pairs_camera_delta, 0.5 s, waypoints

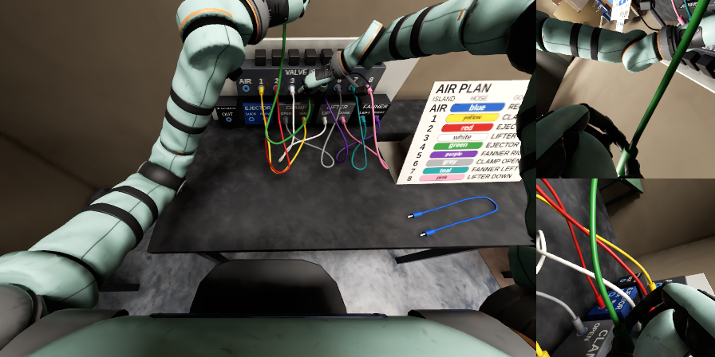R 125 -259 570, -7 14 99, -100 3 -8, 2, tips 16 28 90, 16 48 91, 6 38 53. L 30 -336 320, 4 -89 45, -99 1 12, 3, tips 15 -27 90, 16 -48 91, 5 -38 53. Base. Head 0 52. Camera 521, 0 -52 -85

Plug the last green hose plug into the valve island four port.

R: position x=+0 y=-4 z=+3 rotation rx=-0.4 ry=+0.0 rz=+0.1 grip=-2 thumb thumb_x=+1 thumb_y=+16 thumb_z=-9 index index_x=+3 index_y=-15 index_z=-10 middle middle_x=+0 middle_y=+0 middle_z=+0 | L: position x=+0 y=+0 z=+0 grip=-3 thumb thumb_x=+1 thumb_y=-8 thumb_z=-3 index index_x=+1 index_y=+6 index_z=-3 middle middle_x=+0 middle_y=+0 middle_z=+0 | base forward=+0 left=+0 turn_left=+0.0
